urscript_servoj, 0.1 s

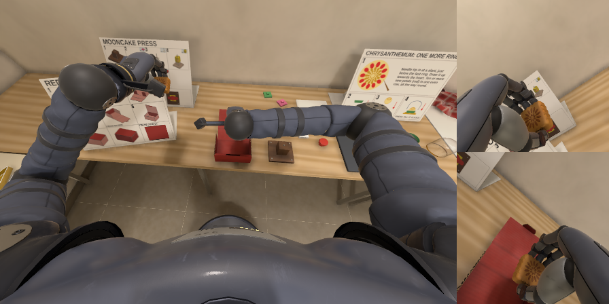R joints 72 23 -91 118 26 -95 94, 491 -13 148, 15 -1 -99, 99 -2 15, 40, tips 15 16 124, 20 71 125, 4 71 125, -12 70 122, -28 68 109. L joints 40 47 -26 137 28 -87 45, 520 201 320, 47 -5 -88, -88 9 -47, 40, tips 15 -18 124, 21 -73 125, 5 -73 126, -12 -73 121, -27 -71 109. Torso joints 720. Base. Camera 117 1 615, 50 0 -87, 0 -100 0
servoj([1.2584, 0.4017, -1.5818, 2.0636, 0.4562, -1.6662, 1.6352]) # right
rq_move(149) # right
set_thumb([0.015, 0.016, 0.124]) # right
set_index([0.020, 0.071, 0.125]) # right
set_middle([0.004, 0.071, 0.125]) # right
set_ring([-0.012, 0.070, 0.122]) # right
set_little([-0.028, 0.068, 0.109]) # right
servoj([0.7068, 0.8124, -0.4530, 2.3997, 0.4919, -1.5175, 0.7863]) # left
rq_move(149) # left
set_thumb([0.015, -0.018, 0.124]) # left
set_index([0.021, -0.073, 0.125]) # left
set_middle([0.005, -0.073, 0.126]) # left
set_ring([-0.012, -0.073, 0.121]) # left
set_little([-0.027, -0.071, 0.109]) # left
set_torso([0.720])
set_base([0.000, 0.000, 0.0000])

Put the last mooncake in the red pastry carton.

servoj([1.2025, 0.3148, -1.6027, 1.9521, 0.4557, -1.6476, 1.6547]) # right
rq_move(188) # right
set_thumb([0.015, 0.032, 0.122]) # right
set_index([0.020, 0.065, 0.123]) # right
set_middle([0.004, 0.065, 0.123]) # right
set_ring([-0.012, 0.068, 0.121]) # right
set_little([-0.028, 0.067, 0.109]) # right
servoj([0.7055, 0.8126, -0.4525, 2.4009, 0.4914, -1.5167, 0.7869]) # left
rq_move(187) # left
set_thumb([0.015, -0.032, 0.122]) # left
set_index([0.021, -0.066, 0.124]) # left
set_middle([0.004, -0.069, 0.125]) # left
set_ring([-0.012, -0.071, 0.121]) # left
set_base([0.000, 0.000, 0.0005])
